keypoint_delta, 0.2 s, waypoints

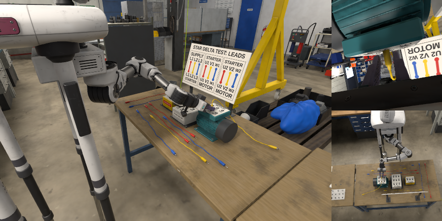R 237 439 852, 80 46 38, -43 0 90, 25. Base. Camera 610, 0 47 88, 100 1 0

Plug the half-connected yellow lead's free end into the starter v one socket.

R514500498 B491507501
